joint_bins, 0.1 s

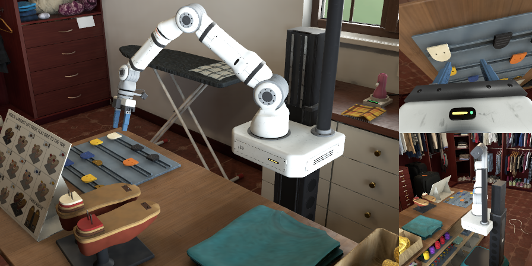R joints 64 45 90 31 44 -83, 403 -515 83, 36 9 -93, 4 99 12, 66. Torso joints 505. Base. Camera 1305 980 806, -61 -68 -41, -74 68 -2

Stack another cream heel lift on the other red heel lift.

130 133 121 130 126 121 153 128 128 128 128
